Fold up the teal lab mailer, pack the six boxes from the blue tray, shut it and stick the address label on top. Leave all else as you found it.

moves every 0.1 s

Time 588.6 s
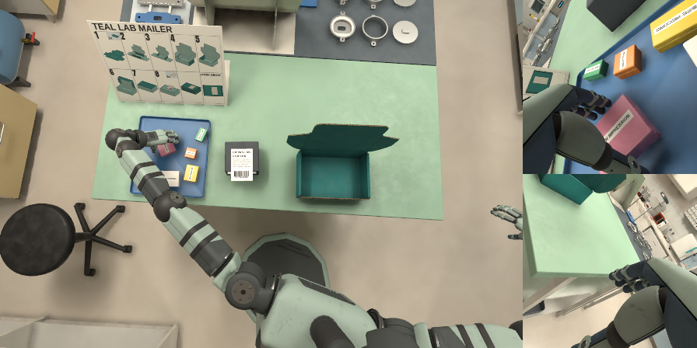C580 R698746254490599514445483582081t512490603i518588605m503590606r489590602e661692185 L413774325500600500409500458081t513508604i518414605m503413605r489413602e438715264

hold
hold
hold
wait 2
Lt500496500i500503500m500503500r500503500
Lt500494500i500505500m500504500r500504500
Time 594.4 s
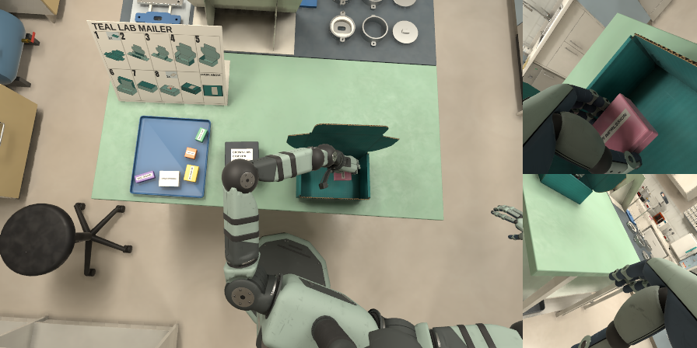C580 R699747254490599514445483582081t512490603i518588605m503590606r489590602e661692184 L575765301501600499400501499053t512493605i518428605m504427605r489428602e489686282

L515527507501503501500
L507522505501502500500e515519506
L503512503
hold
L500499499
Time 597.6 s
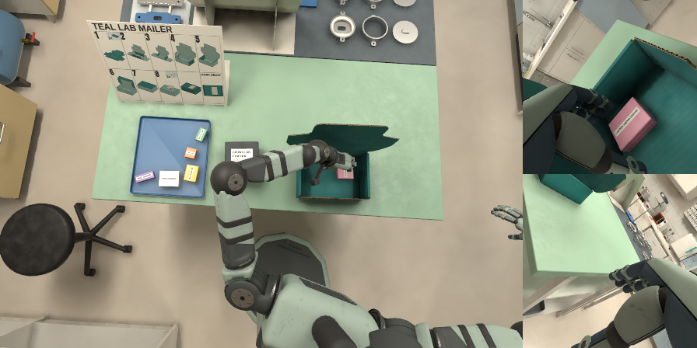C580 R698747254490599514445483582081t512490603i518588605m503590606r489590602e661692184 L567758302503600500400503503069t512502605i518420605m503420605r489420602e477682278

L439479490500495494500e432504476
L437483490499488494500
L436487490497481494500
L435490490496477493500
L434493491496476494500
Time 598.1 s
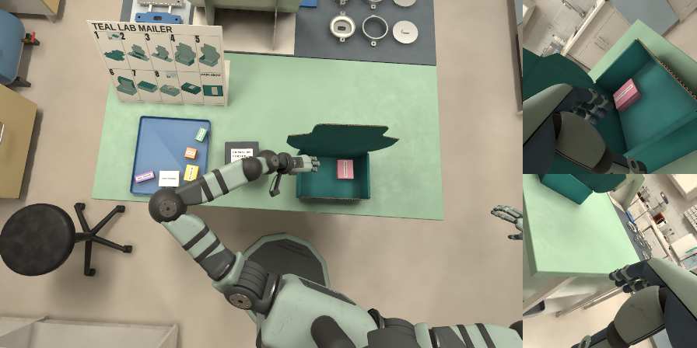C580 R698746254490599514445483582081t512490603i518588605m503590606r489590602e661692184 L533748297517599500404516479069t512502605i518420605m503420605r489420602e440690261

L434495492495475495500
L435497492494475497500
L435499492494474499500e477566461
L435500493494474500500e487552464
L433502494493473502500e491533464
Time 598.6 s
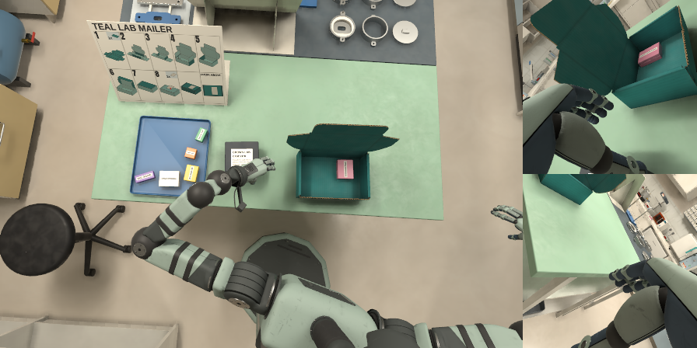C580 R698746254490599514445483582081t512490603i518588605m503590606r489590602e661692185 L503746294523597501421519441069t512502605i518420605m503420605r489420602e422722238

L434503494494473504500e493516467
L434503495494472505500e493504467
L435505496494472506500e493495467
L436506497495472507500e494488468
L435507498496472508500e495483469
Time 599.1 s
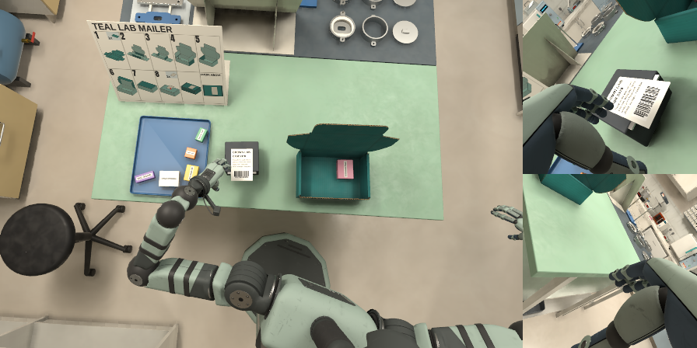C580 R698746254490599514445483582081t512490603i518588605m503590606r489590602e661692185 L470749292516599500457507410069t512502605i518420605m503420605r489420602e418725220

L436508499497473508500e497480472
L437510500497477507500e498474472
L437512501498482507500e500471472
L438516503500489506500e500478477
L441518504501495505500e501491486
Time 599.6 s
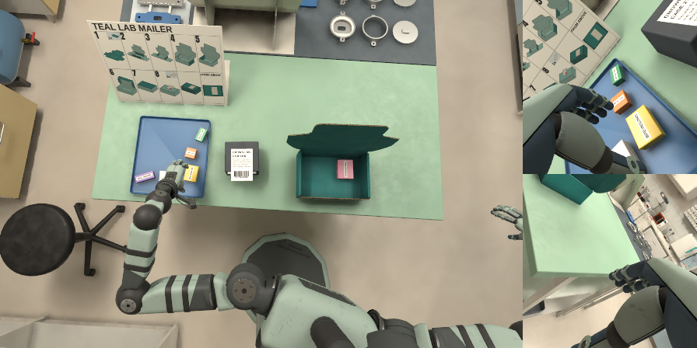C580 R698746254490599514445483582081t512490603i518588605m503590606r489590602e661692185 L434755292503600500497500400069t512502605i518420605m503420605r489420602e417714205

R499499499 L452522505e500499495
L466522505500500502500e499502501
L482515503
hold
hold
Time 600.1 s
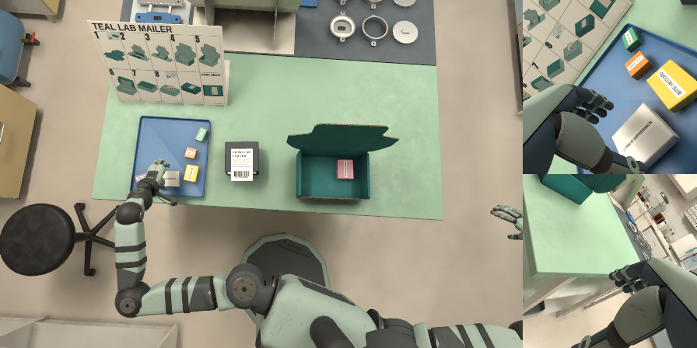C580 R698746254490599514445483582081t512490603i518588605m503590606r489590602e661692185 L418764294500600500498500400069t512502605i518420605m503420605r489420602e417714204

hold
hold
hold
hold
L501500500
hold
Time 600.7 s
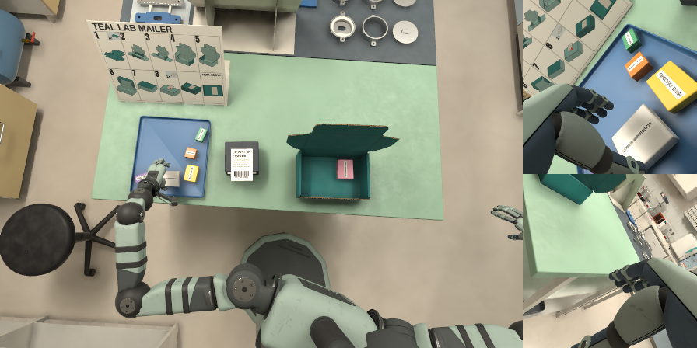C580 R698746254490599514445483582081t512490603i518588605m503590606r489590602e661692185 L419763294500600500498500400069t512502605i518420605m503420605r489420602e417714204

hold
L500499499
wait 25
L501517500t500502500i500498500m500498500r500497500
L502532500500499500500t500505500i500494500m500494500r500494500
L501530500t500506500i500494500m500494500r500494500
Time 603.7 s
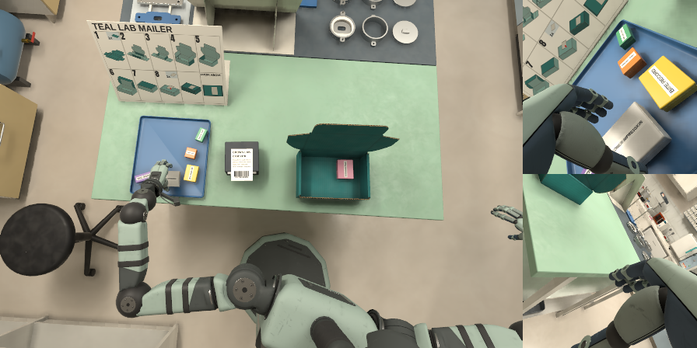C580 R698746254490599514445483582081t512490603i518588605m503590606r489590602e661692185 L419770295500600500498500400075t512504605i518417606m503418605r489417603e417715204

L500518499
L499508499
hold
L500500499
hold
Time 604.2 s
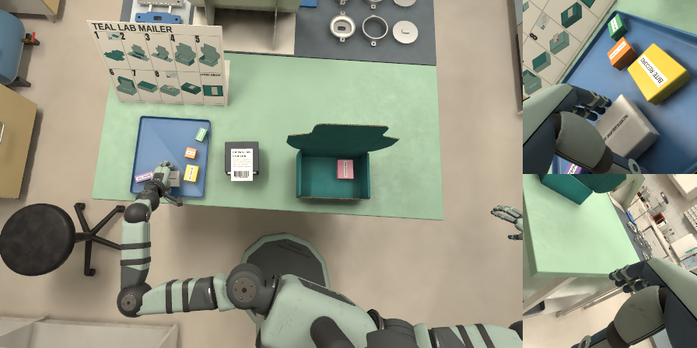C580 R698746254490599514445483582081t512490603i518588605m503590606r489590602e661692185 L419775295500600500499500400081t512508604i518414605m503414605r489414602e417716204

hold
Lt500499501i500499500
Lt500493501i500503500m500504500r501503500
Lt500492501i500504500m500505500r501504500
Lt500494500i500503500m500505500r500504500
Lt500496500i500499499m500505500r500504500
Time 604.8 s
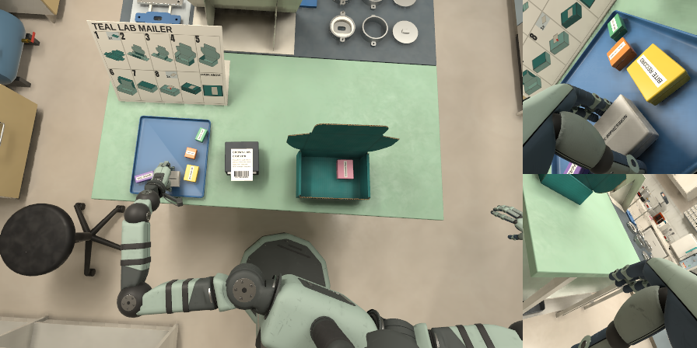C580 R698746254490599514445483582081t512490603i518588605m503590606r489590602e661692185 L419775295500600500499500400069t513501605i518420607m503418605r490417602e418716204

Lt500496500i500497498m500505500r500504500
Lt500495500m500505500r500504500
Li500492498m500505500r500504500
Lt500496500m500505500r500504500
Lt500496500m500505500r500504500
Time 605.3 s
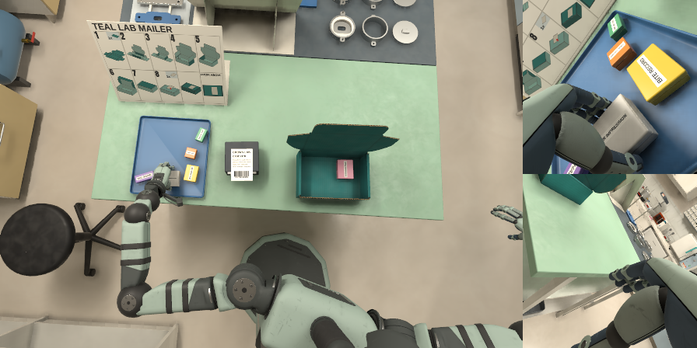C580 R698746254490599514445483582081t512490603i518588605m503590606r489590602e661692185 L419775295500600500499500400062t512495605i518415606m504426605r490423602e418716204

Lt500496500m500505500r500504500
Lt500498500i500501500m500501500r500500499
Lt500494500i500504501m500501500r500499500
Lt500489500i500506502m500502500
Lm500504499
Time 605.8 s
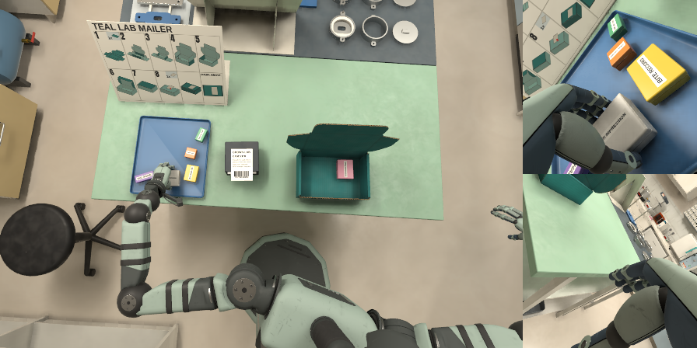C580 R698746254490599514445483582081t512490603i518588605m503590606r489590602e661692185 L419775295500600500499500400058t513492605i518417606m503426606r490425602e418716204

Lt500490499i500504501m500506499r500502500
Lt500492499m500508499r500502500
Lt499492499i500502500
Lt499491499m501509499r500502500
L500495499
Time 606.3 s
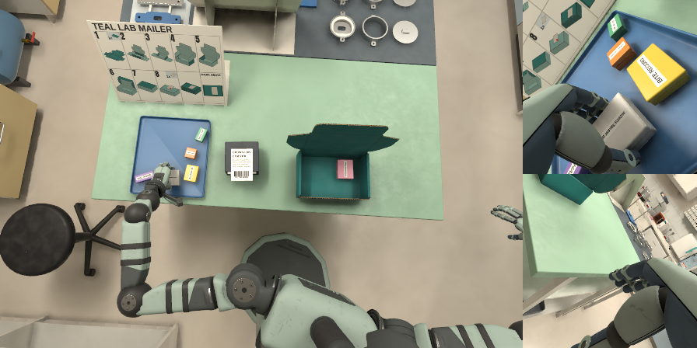C580 R698746254490599514445483582081t512490603i518588605m503590606r489590602e661692185 L419775295500600500499500400055t513491605i518421607m503426605r490425602e418716204

L500490499i500501500
L499481499
L499471499
L500474499
L501487499
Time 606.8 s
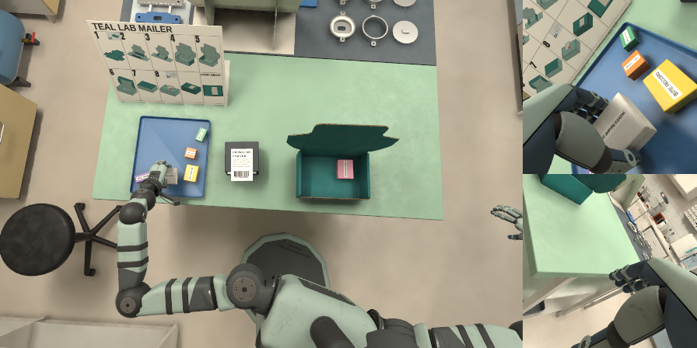C580 R698746254490599514445483582081t512490603i518588605m503590606r489590602e661692185 L419765295500600500499500400054t513491605i518422607m504426605r490425602e417714204

hold
hold
hold
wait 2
L510489498500501500500t498490499
L522479497500504499500
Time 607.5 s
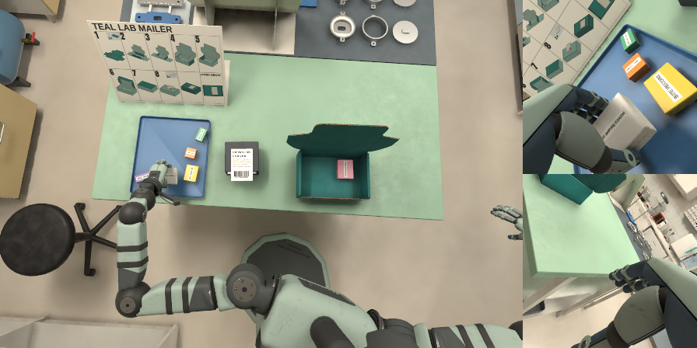C580 R698746254490599514445483582081t512490603i518588605m503590606r489590602e661692185 L420764295500600500499500400054t513491605i517422607m504426605r490425602e417714204

L539475495499510499500
L551478492497514498500e499492509
L557481491496516497500e499488512
L559484492495517496500e499482515
L560487493495517495500e500485521
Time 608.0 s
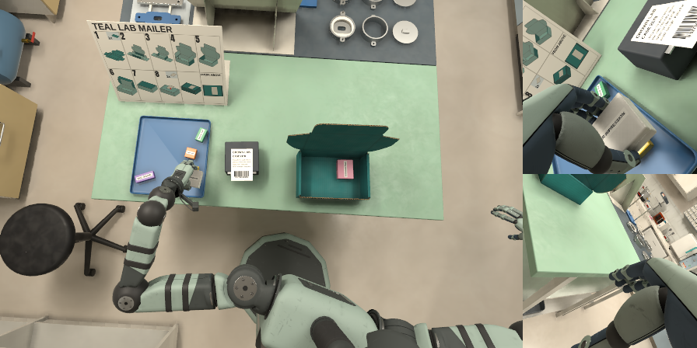C580 R698746254490599514445483582081t512490603i518588605m503590606r489590602e661692185 L446752291503600495475495403054t512491604i518422607m504426605r490425602e417709209

L561489493495517494500
L560490494495516494500
L560491495496516494500
L561493496497516494500
L561494497498517495500
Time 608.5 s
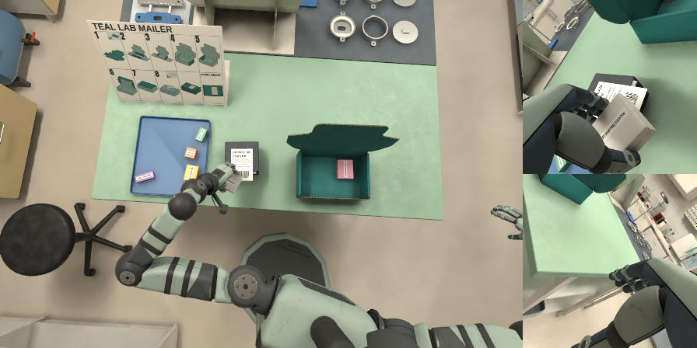C580 R698746254490599514445483582081t512490603i518588605m503590606r489590602e661692185 L475748288509599485450492414054t512491604i518422607m504426605r490425602e418709227

L562495499500517495500
L562496500501517496500
L562498501502518497500
L561499503504518498500
L561501505506518499500e535499551
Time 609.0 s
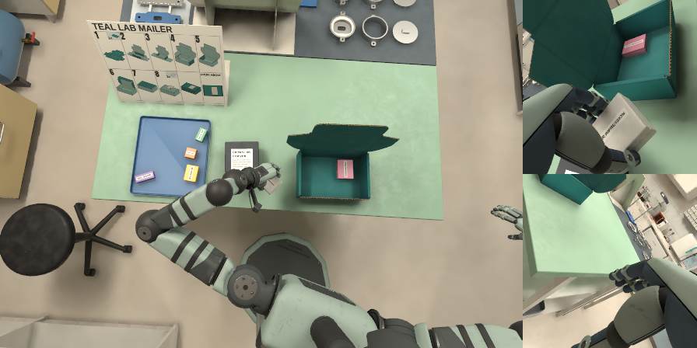C580 R698746254490599514445483582081t512490603i518588605m503590606r489590602e661692185 L508746288510598483425496434054t512491604i518422607m504426605r490425602e430711254

L561503506506519500500
L561505509507519500500
L559509512507519501500
L556515515507519502500
L553520518507519502500e552509531
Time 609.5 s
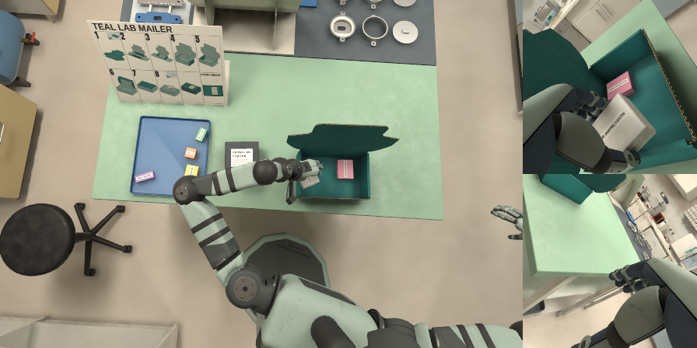C580 R698746254490599514445483582081t512490603i518588605m503590606r489590602e661692184 L542751294503600492406501466054t512491604i517422607m504426605r490425602e454710277

L546529521506519501500e547515524
L538537523505519501500e543517518
L523539519504516501500
L511535513503512500500
L501529507502509500500
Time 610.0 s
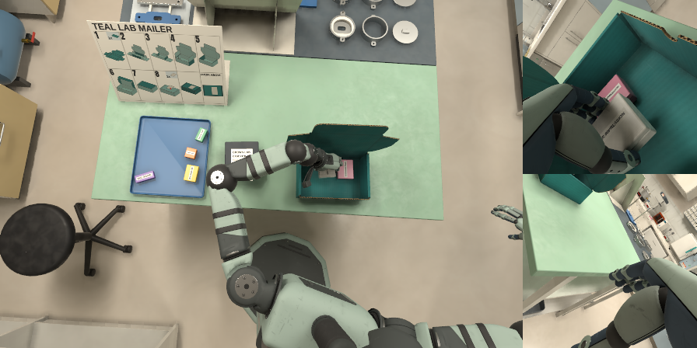C580 R699747254490599514445483582081t512490603i518588605m503590606r489590602e661692184 L560768304500600499400500496054t512491604i517422607m504426605r490425602e473718284

L498523504501507500500
L498513501
hold
hold
hold
hold
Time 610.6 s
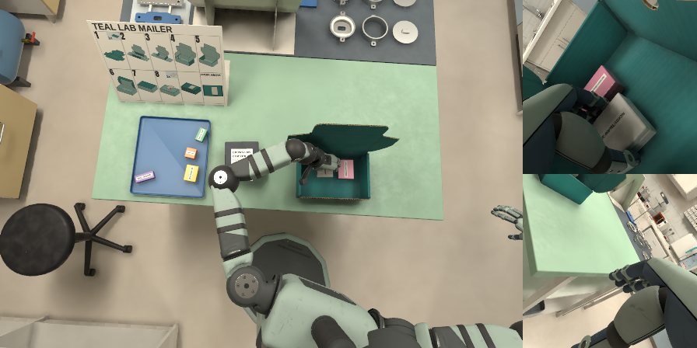C580 R698746254490599514445483582081t512490603i518588605m503590606r489590602e661692184 L560775305500600500400500503054t512491604i517422607m504426605r490425602e474720285

hold
L498499499
L497499499
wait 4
Lt499493499m500506499
Lt500498500m500502500r500501500
Lt500501500m500499500r500499500
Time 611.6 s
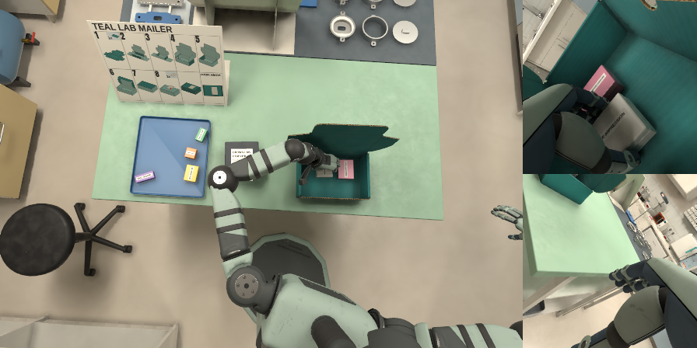C580 R698746254490599514445483582081t512490603i518588605m503590606r489590602e661692184 L559775305500600500400500502055t512492604i517422607m503426605r489425602e473720284

Li500499500
Li500498500m500499500r500498500
Lt500501500i500498500m500499500
Lt500503500i500497500m500497500r500497500
Lt500504500m500496500r500496500
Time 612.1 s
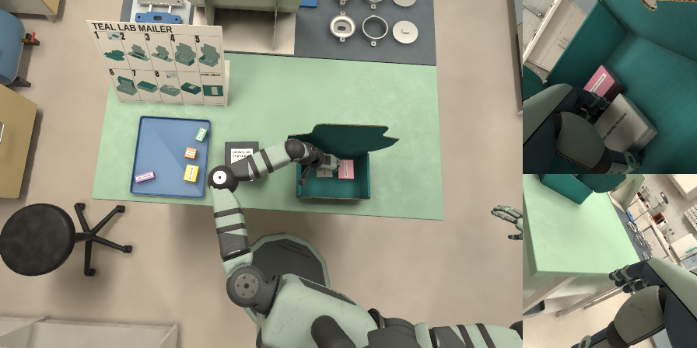C580 R698746254490599514445483582081t512490603i518588605m503590606r489590602e661692184 L559775305500600500400500502060t513494604i518419607m503423605r489423602e473720284

Lt500504500i500498500
Li500499500
Li500501500
hold
L499497500i500502500
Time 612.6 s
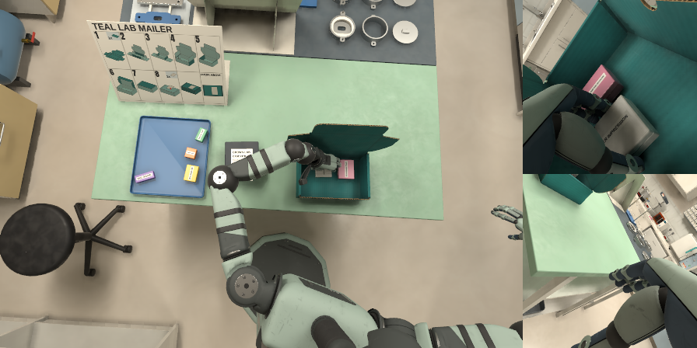C580 R698746254490599514445483582081t512490603i518588605m503590606r489590602e661692184 L559775305500600500400500502064t512497604i517422607m503420605r489420602e473720284

L497485500
L493470500500500499500e497489500
L483456498500500497500t500504500i500495499e486486497
L471451497499500496500i500494498
L458455495499501494500
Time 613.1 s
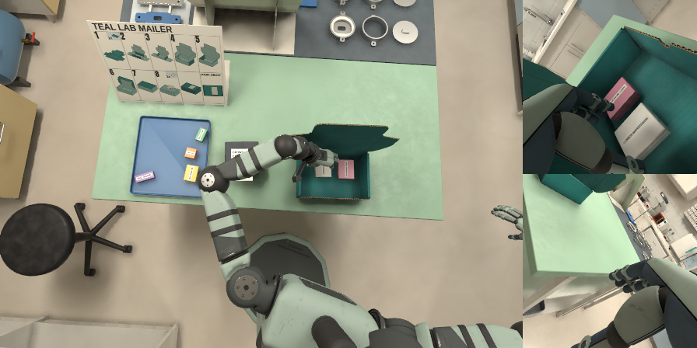C580 R698746254490599514445483582081t512490603i518588605m503590606r489590602e661692184 L551756305504600500400504502068t512501604i517421607m503420605r489420602e467714283

L449464494499500493500i500496498
L443474495498495492500i500496498
L440481496497489492500i500499498
L438487497496482493500
L437491497495477495500
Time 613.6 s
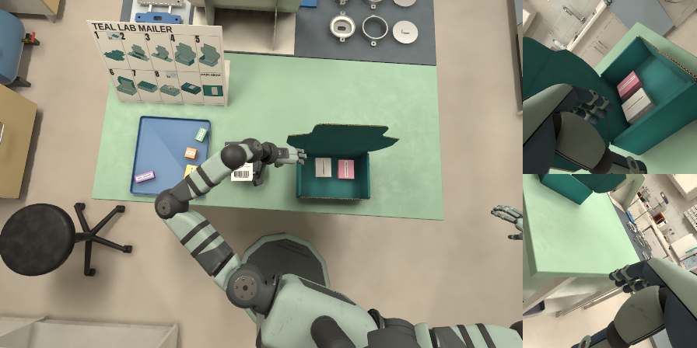C580 R698746254490599514445483582081t512490603i518588605m503590606r489590602e661692184 L522745303518598498403517483068t512501604i517421606m503420605r489420602e439711266

L437496499494475496500
L437498500494474498500
L437501502494474500500
L438504504495474502500
L439506506495474504500
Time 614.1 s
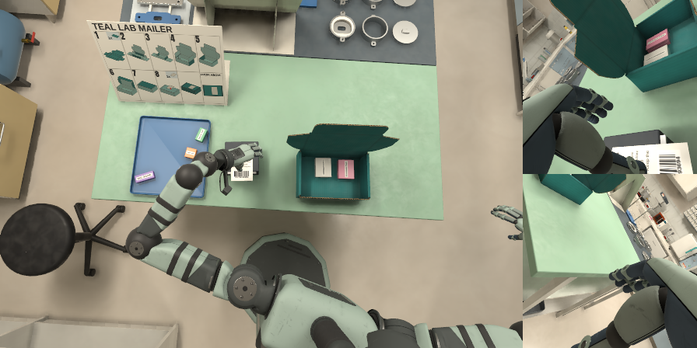C580 R698746254490599514445483582081t512490603i518588605m503590606r489590602e661692185 L490745304520598497422514439069t512501604i517420605m503420605r489420602e422711241

L440507507496474506500
L440509509497473508500e494497478
L441512510497473509500
L442514512498473508500
L444515514500474508500
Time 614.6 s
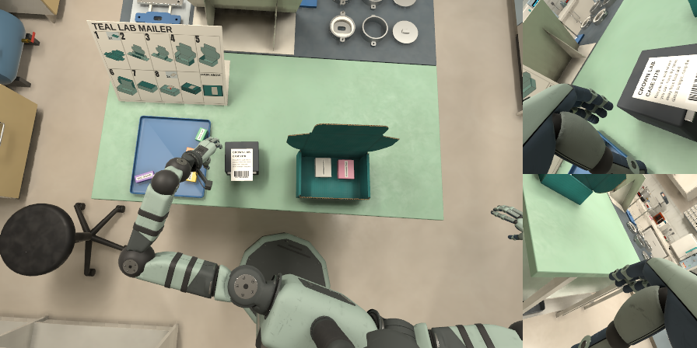C580 R698746254490599514445483582081t512490603i518588605m503590606r489590602e661692185 L461750310509600499454503411069t512501604i517420605m503420605r489420602e419710230

L445519516500479507500
L448522517500485506500
L459524515500491504500
L472524512
L486515506
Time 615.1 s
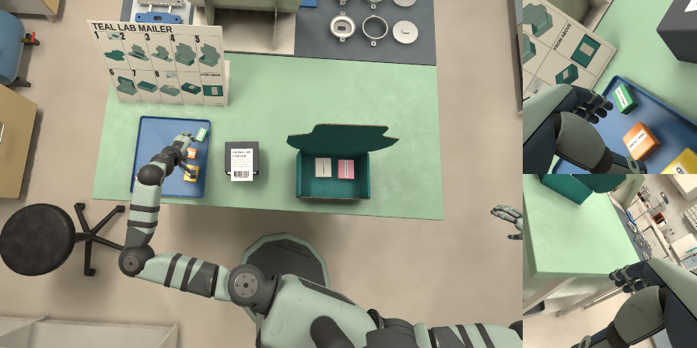C580 R698746254490599514445483582081t512490603i518588605m503590606r489590602e661692185 L437763318500600499477499403069t512501604i517420605m503420605r489420602e419710230

hold
hold
hold
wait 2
L501500500
hold
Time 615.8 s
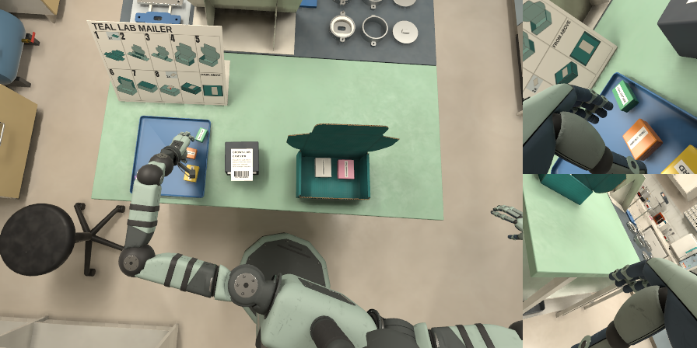C580 R698746254490599514445483582081t512490603i518588605m503590606r489590602e661692185 L437763319500600500477500403069t512501604i517420605m503420605r489420602e419710230

hold
hold
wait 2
L501516500t500498500i500503500m500502500r500502500
L501531500500499500500t500495500i500506500m500505500r500505500
L500531499t500495500i500506500
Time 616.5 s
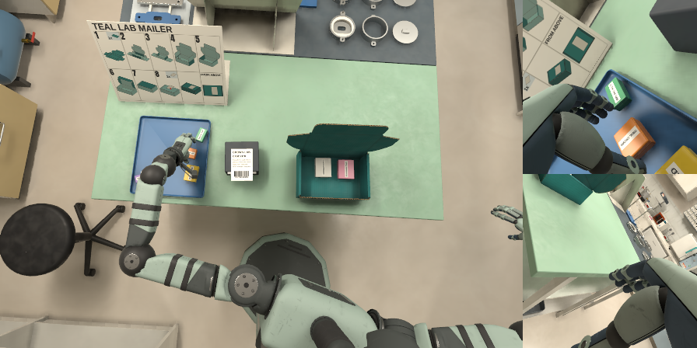C580 R698746254490599514445483582081t512490603i518588605m503590606r489590602e661692185 L437770319500600499477499403064t513499604i517423605m503422605r489422602e419711230

L500519499t500495500i500505500m500505500r500505500
L500508499501500500500i500502500m500501500r500504500
Lt500493500i500504500m500502500
Lt500499500i500501500m500501500
Lt500496500i500503500m500502500
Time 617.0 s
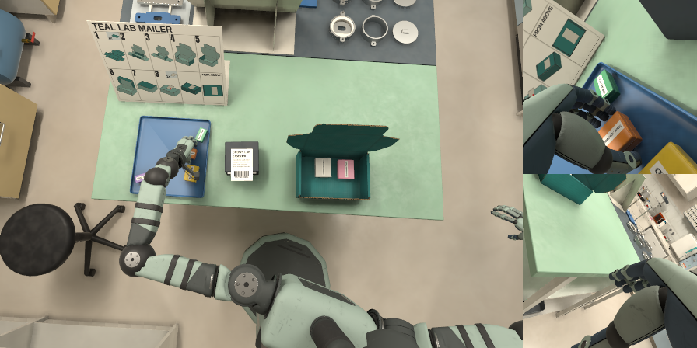C580 R698746254490599514445483582081t512490603i518588605m503590606r489590602e661692185 L438775319500600500478500403051t513492605i517430605m504427605r490427602e419711230

Lt500501500i500499500
Lt500499500i500501500
Lt500497500i500504500m500504500r500504500
Lt500495500i500505500m500505500r500505500
Li500505500m500505500r500505500
Lt500496500i501505500m500505500r500505500
Lt500496500i501505500m500505500r500505500
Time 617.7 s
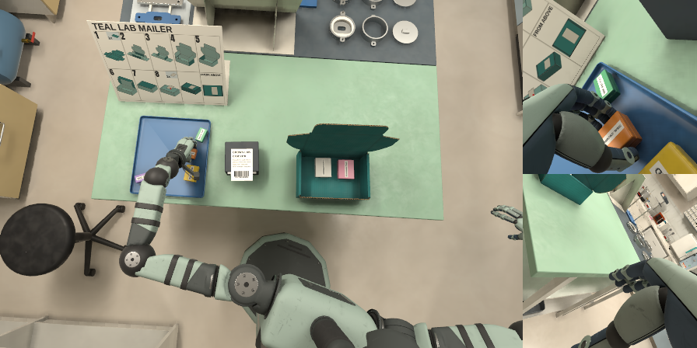C580 R698746254490599514445483582081t512490603i518588605m503590606r489590602e661692185 L437775319500600500478500403040t513487605i517436605m504434605r490433602e419711230

Lt500496500i500505500m500505500r500505500
Lt500499500i500502500m500505500r500505500
Lt500501500i500499500m500505500r500505500
Lt500498500i500501500m500501500r500506500
Lt500492499i500503499m500500499r500501500
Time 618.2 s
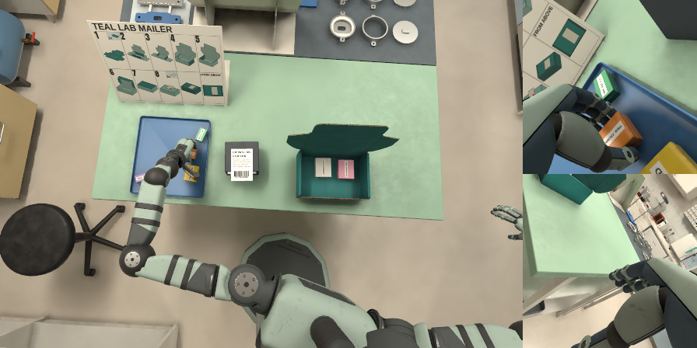C580 R698746254490599514445483582081t512490603i518588605m503590606r489590602e661692185 L437775319500600500478500403036t513488605i518438605m504440606r489440603e419711230

Lt500487498i500506499m500501499r500501500
Lt500487498i500507499m500503499r500503499
L500495499t500489498
L500489499t500489498i499508499m500504499
L499479499
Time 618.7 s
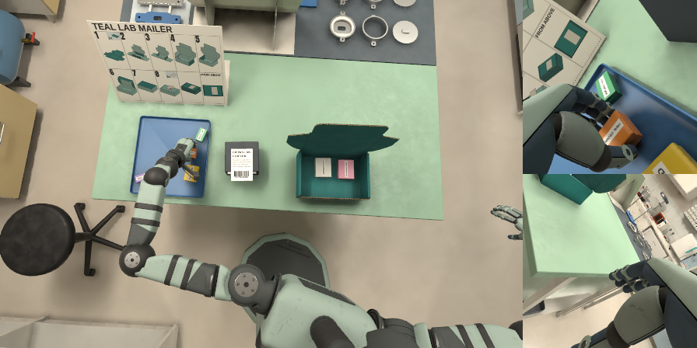C580 R698746254490599514445483582081t512490603i518588605m503590606r489590602e661692185 L438774319500600500478500403033t513485604i518439605m504440605r489441602e419711230

L499471499t500488498i500507499
L499475499
L500488499
hold
L500500499
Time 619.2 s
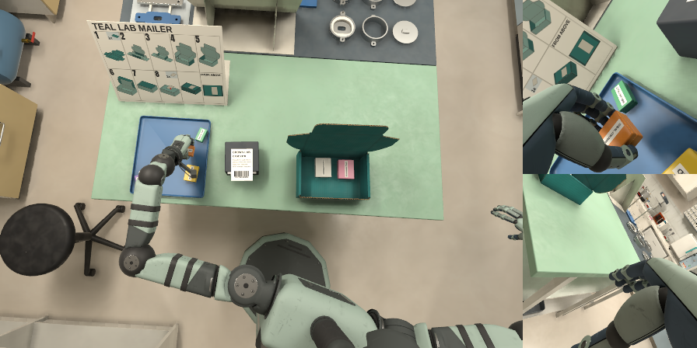C580 R698746254490599514445483582081t512490603i518588605m503590606r489590602e661692185 L437764319500600500478500403033t513485604i518440605m503440605r489441602e419711230

hold
hold
L505486497500500499500e500497500
L511471494500500498500e500496500
L522462488500500495500e500497499
L533460482500500491500e499499496
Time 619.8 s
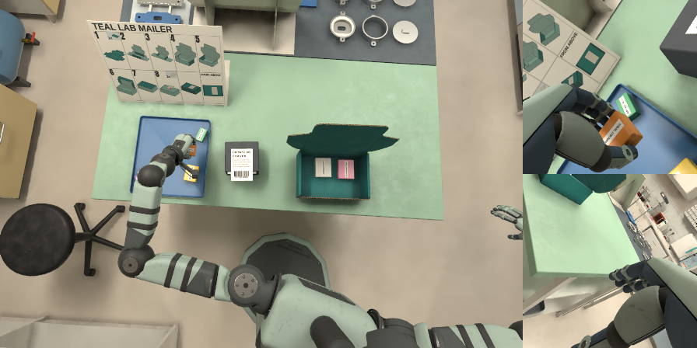C580 R698746254490599514445483582081t512490603i518588605m503590606r489590602e661692185 L442755317503600500478501403033t513485604i518440605m503440605r489441602e419710229

L541463478499501487500e499499495
L546469477499501485500
L550475479499501483500
L552479482499500482500
L554484484498499482500
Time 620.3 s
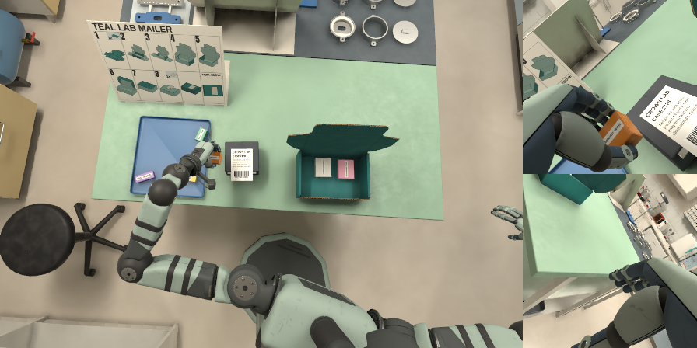C580 R698746254490599514445483582081t512490603i518588605m503590606r489590602e661692185 L468739306530595499478506403033t513485604i518440605m503440605r489441602e418710226

L556487485498498484500
L558490487498498488500
L559493490498498492500
L560497492498497497500
L561500494498496501500
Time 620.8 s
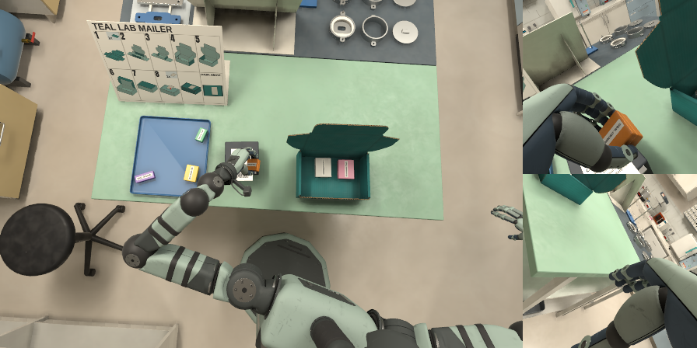C580 R698746254490599514445483582081t512490603i518588605m503590606r489590602e661692185 L499735300546589497483505402033t513485604i518440605m503440605r489441602e422711238

L562505496499496505500
L562508498499497509500e553474574
L555512499499497511500e558460559
L546513501500497513500e560452543
L542519501500497514500e566453533
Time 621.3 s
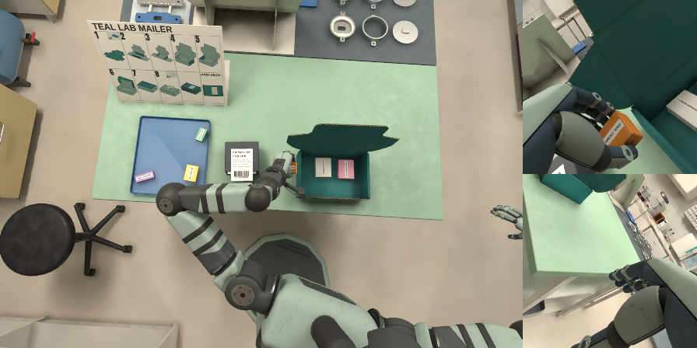C580 R698747254490599514445483582081t512490603i518588605m503590606r489590602e661692184 L525739299534594498488502401033t513485604i518440605m503440605r489441602e447696270

L544528503500496515500e579455528
L543539506500495516500e588462520
L536549509500496515500e585474511
L525551509500496513500e576486504
L512546507500497509500e557495501
